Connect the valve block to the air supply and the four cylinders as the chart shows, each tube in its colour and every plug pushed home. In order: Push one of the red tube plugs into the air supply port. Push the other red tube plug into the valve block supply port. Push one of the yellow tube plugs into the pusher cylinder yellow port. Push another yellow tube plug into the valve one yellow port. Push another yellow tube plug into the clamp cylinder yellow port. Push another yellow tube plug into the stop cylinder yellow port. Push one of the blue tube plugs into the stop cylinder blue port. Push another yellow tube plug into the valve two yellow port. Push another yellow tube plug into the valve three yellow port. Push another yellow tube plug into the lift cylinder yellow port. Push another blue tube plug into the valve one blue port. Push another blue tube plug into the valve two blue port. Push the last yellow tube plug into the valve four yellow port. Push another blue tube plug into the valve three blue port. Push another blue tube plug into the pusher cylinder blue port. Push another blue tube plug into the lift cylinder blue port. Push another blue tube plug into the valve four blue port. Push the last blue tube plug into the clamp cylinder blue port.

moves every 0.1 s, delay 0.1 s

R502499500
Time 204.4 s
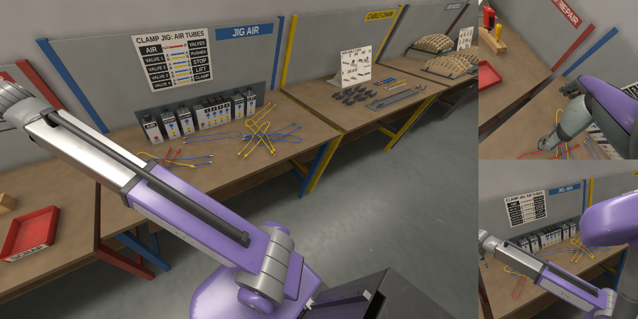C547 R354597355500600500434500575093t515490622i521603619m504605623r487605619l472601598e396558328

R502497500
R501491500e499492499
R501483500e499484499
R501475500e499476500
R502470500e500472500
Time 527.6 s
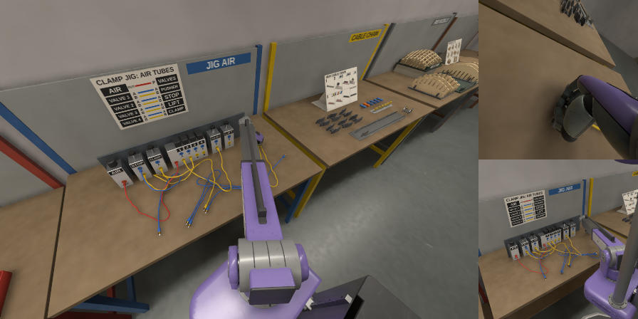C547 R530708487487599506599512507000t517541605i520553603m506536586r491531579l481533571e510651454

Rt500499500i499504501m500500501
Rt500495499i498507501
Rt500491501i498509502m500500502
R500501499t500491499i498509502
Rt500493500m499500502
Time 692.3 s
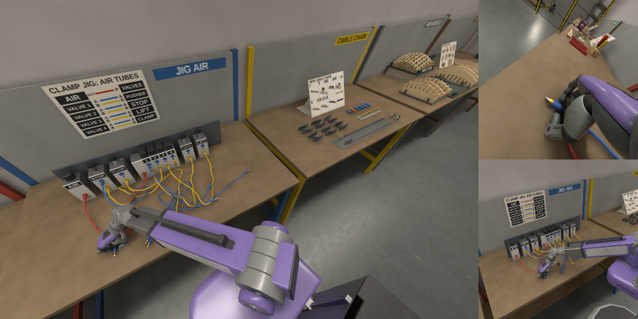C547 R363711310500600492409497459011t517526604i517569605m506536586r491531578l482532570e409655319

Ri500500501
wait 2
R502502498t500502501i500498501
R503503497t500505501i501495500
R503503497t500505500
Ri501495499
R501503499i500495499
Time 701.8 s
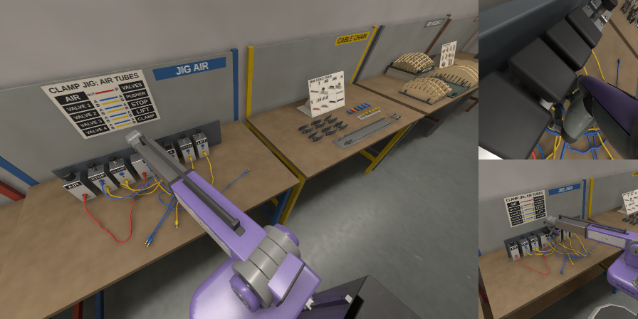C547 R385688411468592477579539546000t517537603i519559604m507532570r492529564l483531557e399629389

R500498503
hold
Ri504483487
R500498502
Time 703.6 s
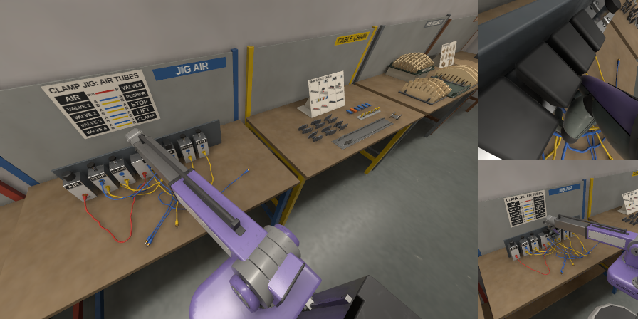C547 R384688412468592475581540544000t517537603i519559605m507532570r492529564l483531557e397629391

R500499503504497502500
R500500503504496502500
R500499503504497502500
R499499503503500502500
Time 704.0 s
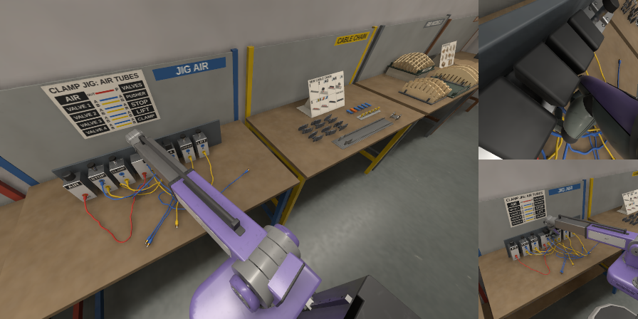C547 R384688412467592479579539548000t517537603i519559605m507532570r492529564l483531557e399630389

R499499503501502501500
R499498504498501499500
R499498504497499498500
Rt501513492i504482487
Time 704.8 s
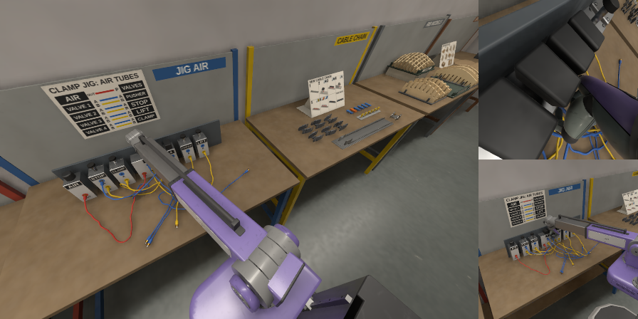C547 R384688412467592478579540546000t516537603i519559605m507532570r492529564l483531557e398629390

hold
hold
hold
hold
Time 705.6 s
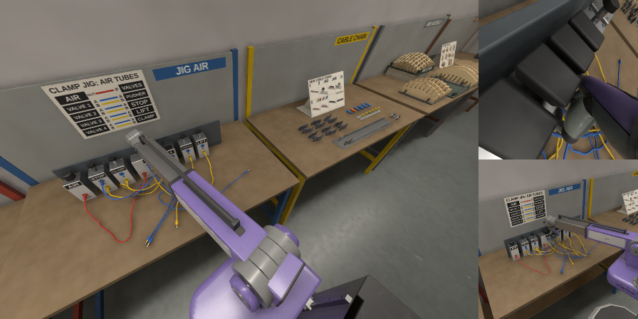C547 R384688412467592478579539546000t516537603i519559605m507532570r492529564l483531557e398629390

R499499503503500502500
R500499503502496501500
R500498504499496499500
R499497504497499498500
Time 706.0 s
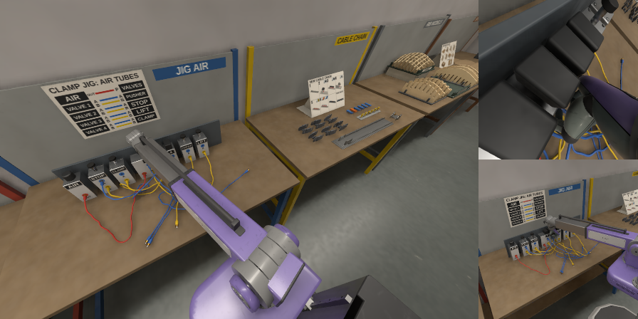C547 R383688413466592480578540549000t516537603i519559605m507532570r492529564l483531557e399630389

R497497504496503498500
R497497504496504498500
R498497504496502498500
R499497504496497498500t502512493i504482485
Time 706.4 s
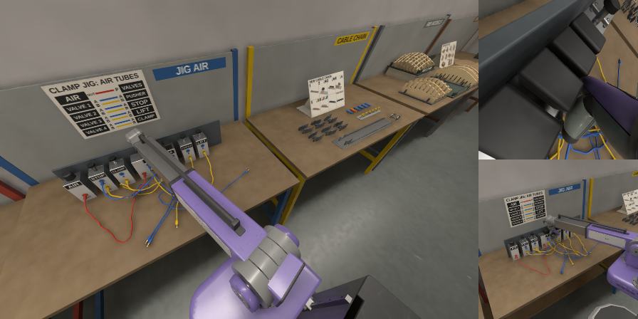C547 R383688413467592477581540543000t515537603i519559605m507532570r492529564l483531557e397629392

R499497505499495499500
R498498505502497501500t504513492i504483487
R498499505503499502500
R498499504502499501500
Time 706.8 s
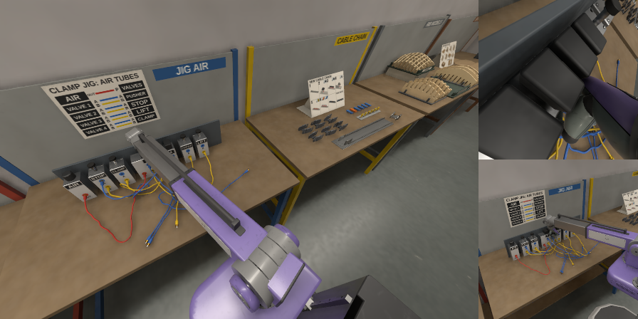C547 R383688413467592477580540545000t516537603i519559605m507532570r492529564l483531557e398629392

hold
hold
hold
hold
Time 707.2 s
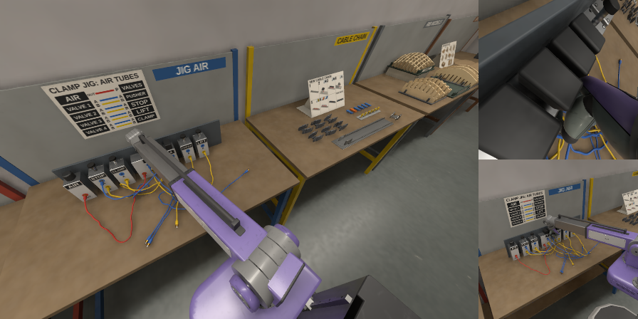C547 R383688413467592478580539546000t516537603i519559605m507532570r492529564l483531557e398629391

R501498500
R503497496
R503497496
hold
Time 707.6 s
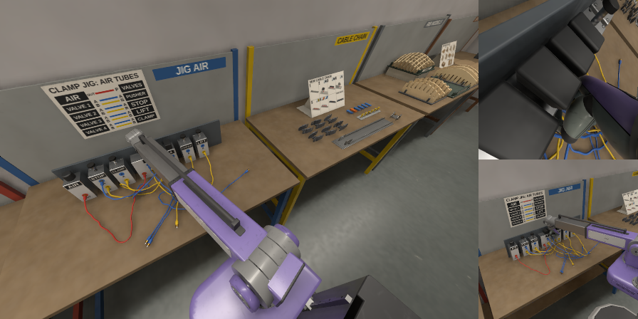C547 R384688412467592478579539546000t518537603i519559605m507532570r492529564l483531557e399629390

hold
hold
Rt500507496i502491494r500500499
Rt499500500i500501500r501500500l501500500
Rt500499500r499500500l499500500
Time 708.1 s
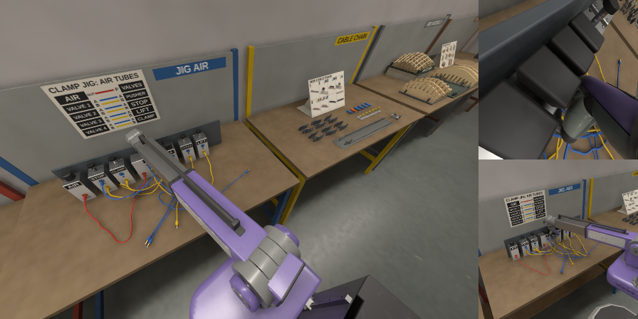C547 R384688412467592478579539546000t518537603i519560605m507532570r492529564l483531557e399629389

Rr499500500l499500500
Rt500499500i500500499l500500501
Rt499499500i500501500l501500500
Rt499495499i499505500m500500501l501500501
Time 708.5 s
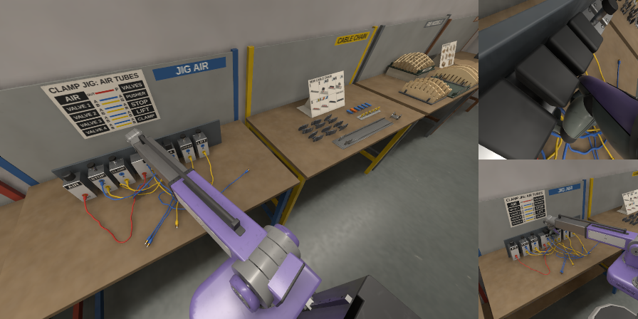C547 R384687412468592478579539546000t519535604i518561605m507532570r492529565l482531557e399629389

Rt498492500i499508501m500500503r500500505l500500506
Rt499490500i499507500m500502509r500501510l500500509
Rt500495501m500502509l500499508
Rm500502509r500502506l500501507
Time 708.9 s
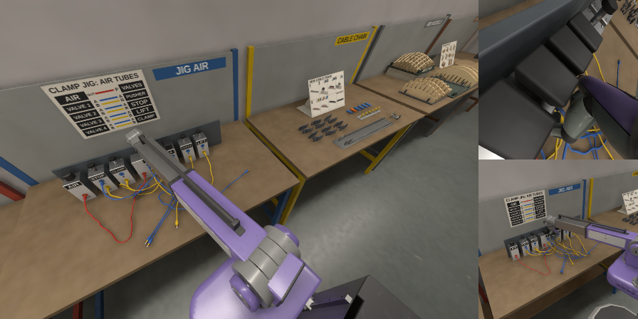C547 R384687412468592478579539546010t517526603i517569606m507533575r492529572l482531563e399629390

Rr500501503l500502504
Rt500501500i500499500m500501503r500501503l500502504
R502498499m500501503
R502493498m500501503
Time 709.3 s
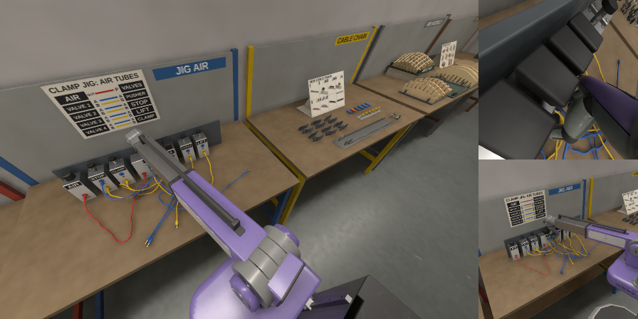C547 R384687412467592478579539546011t518526604i517569605m507535582r492531577l482532569e399629389

R503485497l500500502
R505476492500498500500m499501503
R509470484500494500500
R510472479501487499500
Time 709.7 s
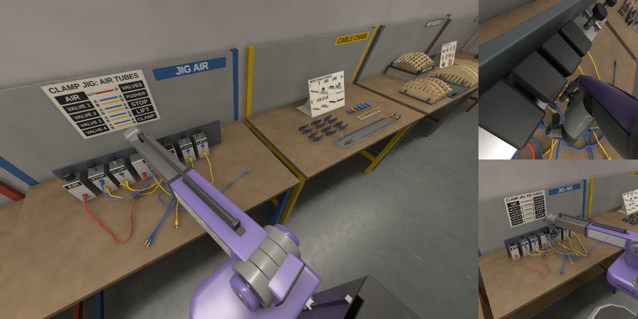C547 R385680409468592477578539549011t518526604i517569605m506536586r492531578l482532570e400623386

R510479478502479498500
R508488480503473498500
R506493481504470498500
R506494481504470498500
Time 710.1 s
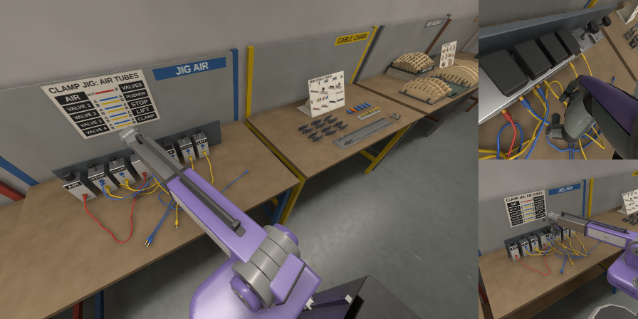C547 R389675401478594472560535572011t518526604i517569605m506536586r492531578l482532570e405618376

R507494481504470499500
R507494482504471499500
R507495482504470500500
R506497482504471500500
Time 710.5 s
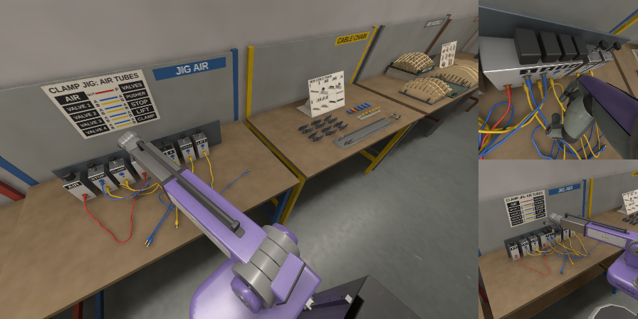C547 R391673394492595471529530591011t518526604i517569605m506536586r492531578l482532570e410617366

R507500482504471501500
R507503482504471501500
R507505482504470501500
R506505483504472502500
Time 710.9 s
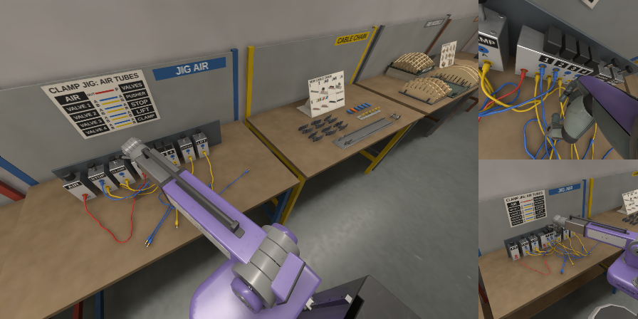C547 R393674388502597475492525596011t518526604i517569605m506536586r492531578l482532570e418619358

R505505485503476502500
R505504488502481502500
R504503491502485502500
R503502494501490501500
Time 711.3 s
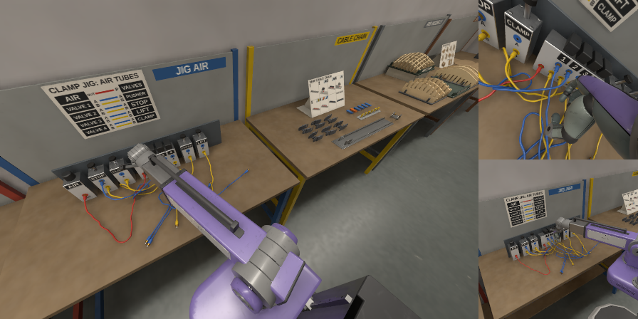C547 R395676383506598479465521591011t518526604i517569605m506536586r492531578l482532570e425621353

hold
hold
hold
B499499500
R502499499 B492494500
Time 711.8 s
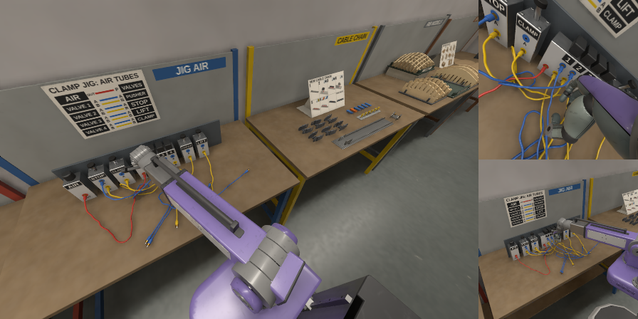C547 R395676382507598480461521590011t518526604i517569605m506536586r492531578l482532570e426621353

B481485500
R504497499 B470476500
B466473500
B471478500
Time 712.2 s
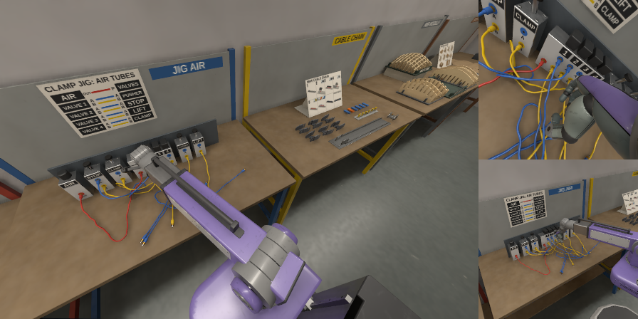C547 R400677384507598480461521590011t518526604i517569605m506536586r492531578l482532570e433622354

B484487500
hold
R497502501500500500500
hold
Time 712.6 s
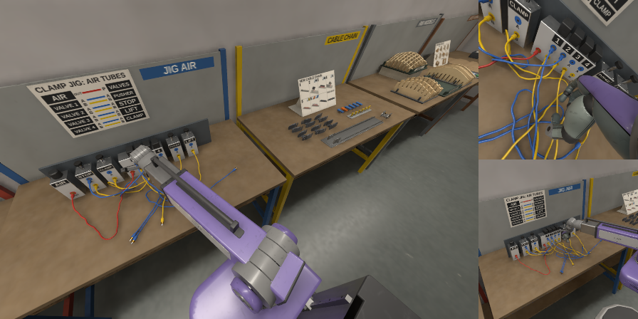C547 R395675382506598480462521590011t518526604i517569605m506536586r492531578l482532570e425620352

hold
R503501496501495501500
R504505491501489501500
R506509486502481502500
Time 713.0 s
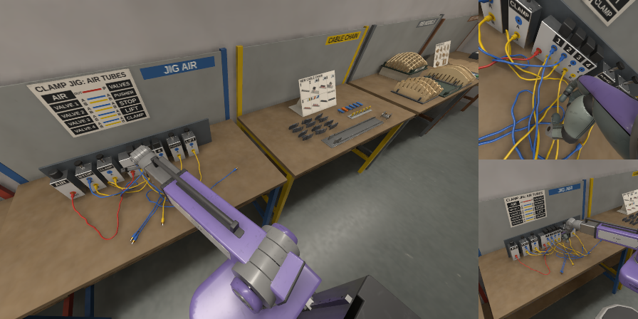C547 R397676378506598481458520589011t518526604i517569605m506536586r492531578l482532570e429622348

R507511482502476503500
R508513480503473504500
R508515478503472504500
R508516477502471504500
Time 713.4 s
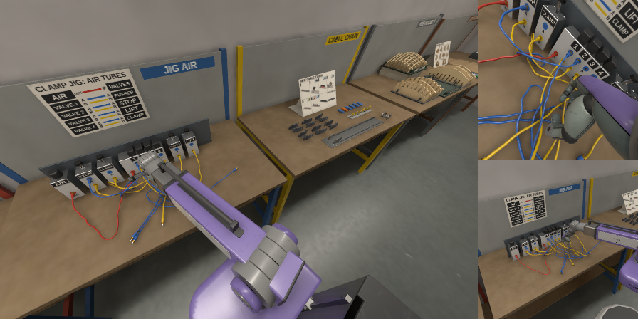C547 R399681372508599486433516572011t518526604i517569605m506536586r492531578l482532570e436627344

R508516476501471504500
R508516476501470504500
R508515477501470505500
R508515477500470505500
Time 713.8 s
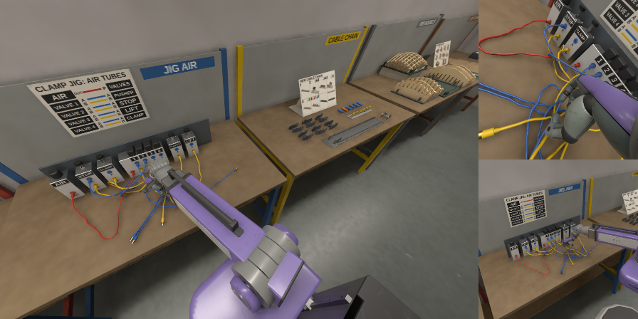C547 R401687363508599492410510542011t518526604i517569605m506536586r492531578l482532570e444633342

R508515477499471505500
R508515477499471505500
R508515477499471504500
R507514479498473504500
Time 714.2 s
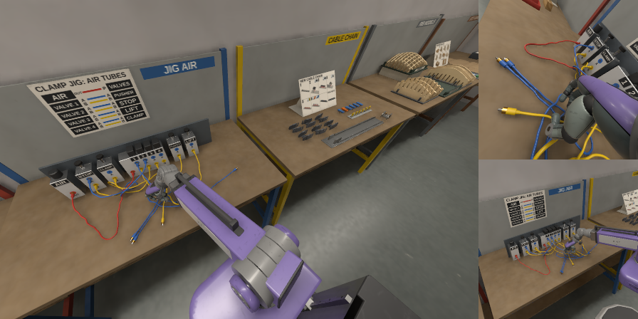C547 R404693355504600495400504506011t518526604i517569605m506536586r492531578l482532570e448638342

R506512483498477503500
R506509487498482503500
R505506490498487502500
hold
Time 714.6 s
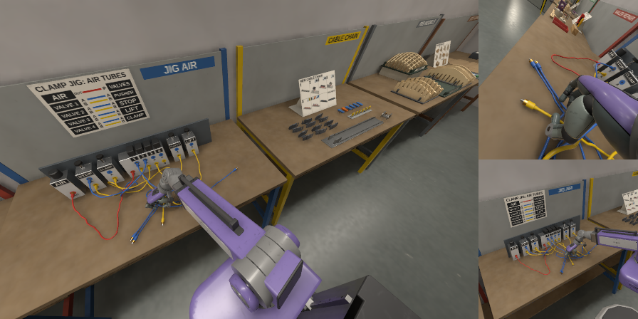C547 R406697349501600494403500478011t518526604i517569605m506536586r492531578l482532570e449642344

R502502498499497500500
R501500500
hold
hold
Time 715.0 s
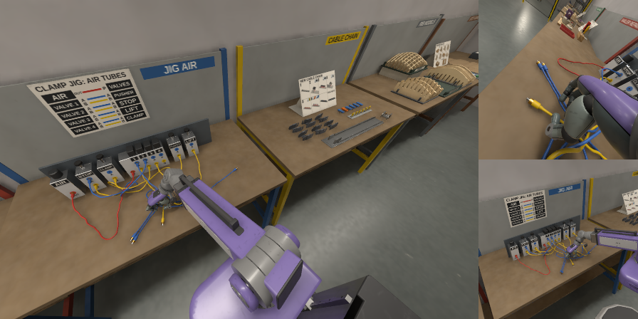C547 R406698348501600493404500473011t518526604i517569605m506536586r492531578l482532570e449643344

R501502497
R502507492500499501500
R504513487499498502500
R505518483499497502500
R505520484499498502500
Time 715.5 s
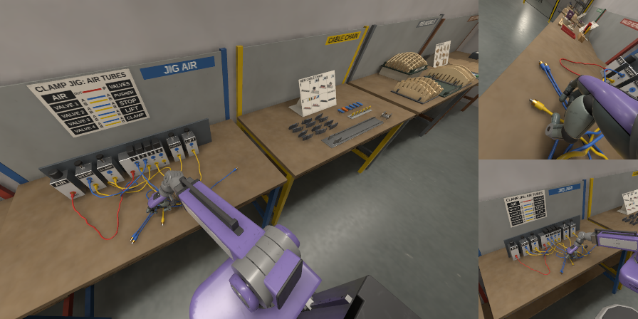C547 R407702344500600493404498472011t518526604i517569605m506536586r492531578l482532570e450647342

R504519487
R503517492500499501500
R502513496
R501509498
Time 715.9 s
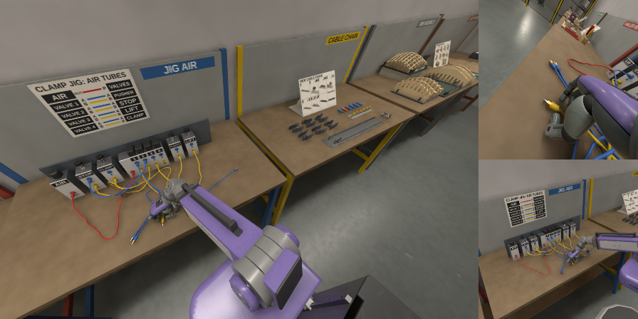C547 R408709340499600493405496470011t518526604i517569605m506536586r492531578l482532570e451653339

hold
R501502500
hold
R501501500
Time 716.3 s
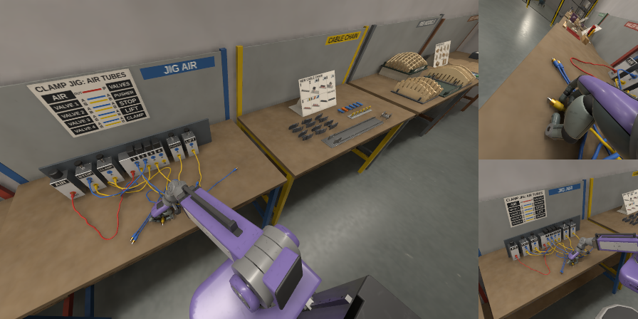C547 R408711340498600493405496470011t517527603i517569605m506536586r492531578l482532570e451654339

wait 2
R501502500t500503501i500497500
Rt500505501i500495500
R501503501
R500503501i500495499
Ri501495499
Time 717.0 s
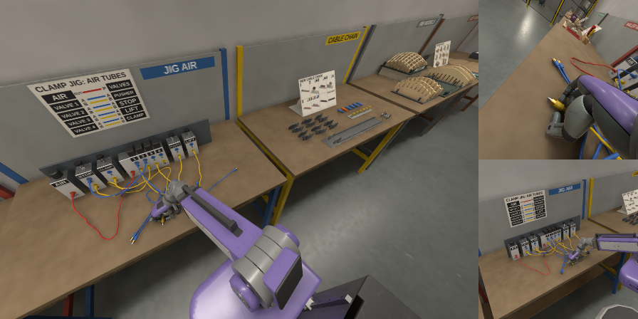C547 R408711340498600493405496470006t517530603i518565605m506536586r492531578l482532570e451654339

Ri501495499
Rt500502501i501496500
R500502500t500503501i501496499
Rt500503501i500496499
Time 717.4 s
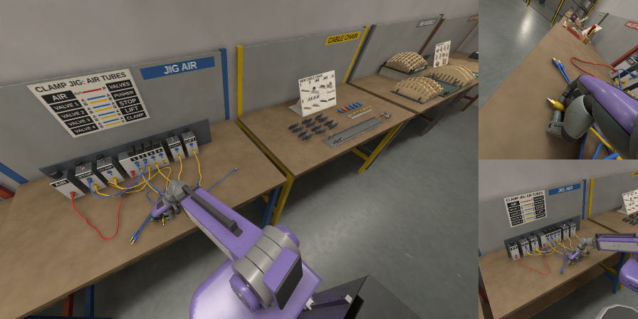C547 R407711340499600493405497470001t518532603i519560604m506536586r492531578l482532570e451654339

Rt500501501i500499500
Rt501505498i501494497m500500499r500500498l501500499
Rt501511495i502489493m501498496r500499496l501499497
Rt502515492i503485489l502499496
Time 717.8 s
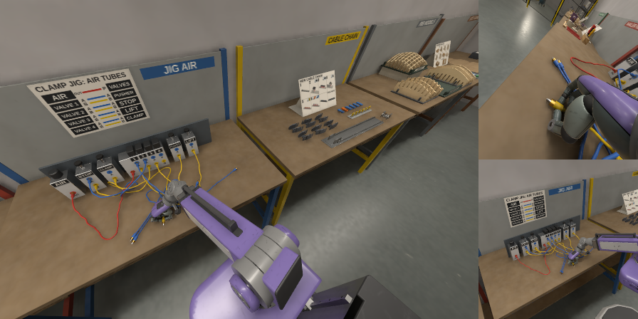C547 R407711340499600493405496470000t518534603i519559604m506536586r492531577l482532570e451654339

R500498500t501513493m500498496r500499496l502499496
R500491500t502515493i504484489m500498496r500499496l502500496
R499483503500503499500m500498496r500499496l501499496
R499475508500508498500m500499496r500499496l501499496
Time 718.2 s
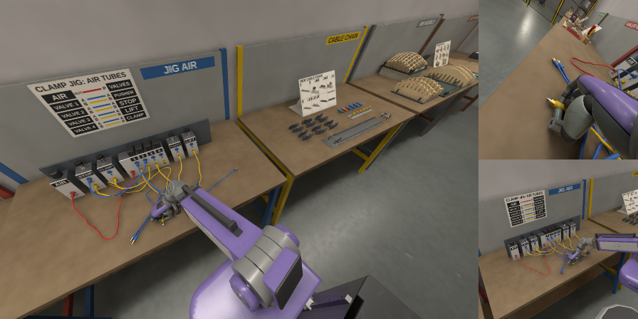C547 R407709340499600493405496470000t518536603i519558603m506533581r492530573l483531564e451652339

R497476514500515497500t501514491m500499496r500499496l501499496
R497483520499522496500t501515490m500499496r500499496
R496490523499526495500m500499496r500499496
R498494523499528494500i504485490m500499496r500499496l500501499
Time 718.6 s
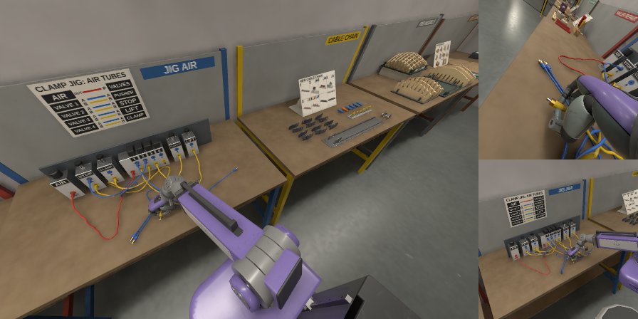C547 R406702345502600491400501491000t518536604i519558603m507532576r492528569l484530560e450645339

R499495521499529494500
R500495520498529494500m500500497r499500497l500501499
R501494520497529494500
R501494519497529494500
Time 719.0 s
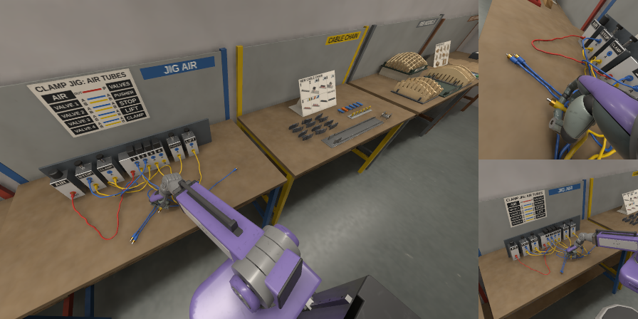C547 R406700353506599487404509527000t517536604i519558603m507531572r492528566l483531558e448642339

R502494518497529495500m500501498r500501498l500500499
R502495517496528495500
R502495518496528496500
R501495519495529496500
